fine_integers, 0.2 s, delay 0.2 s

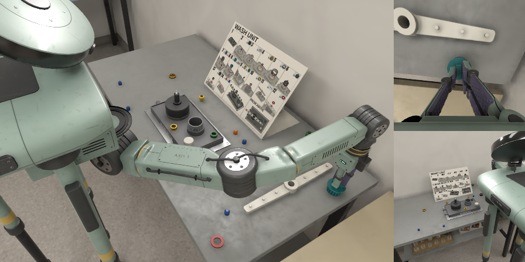R 802 -348 50, 0 0 -100, 99 12 0, 11. Base. Camera 134 -634 824, 36 63 -69, 87 -50 0
80213,-34817,5038,20812,23501,0,1127,0,0,0

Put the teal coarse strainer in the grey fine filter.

80210,-34822,6360,20805,23499,-2,610,-22,27,1
